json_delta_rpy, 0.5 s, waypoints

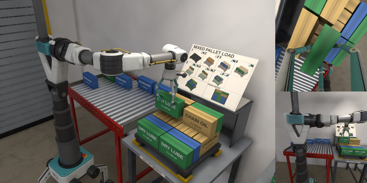R 328 -663 1042, 3 -1 -100, -99 15 -3, 77, tips 0 -41 204, 41 23 200, -41 23 200. Base. Camera -629 -1253 1674, 67 58 -46, 65 -76 0

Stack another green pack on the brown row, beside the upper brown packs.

{"arm": {"position": {"x": 1.9, "y": -10.1, "z": -28.1}, "rotation": {"roll": 0.3, "pitch": 0.5, "yaw": 0.5}, "grip": 0.36, "thumb": {"thumb_x": 0.0, "thumb_y": 11.0, "thumb_z": -1.5}, "index": {"index_x": -1.1, "index_y": -8.0, "index_z": -0.5}, "middle": {"middle_x": 1.0, "middle_y": -7.9, "middle_z": -0.5}}}
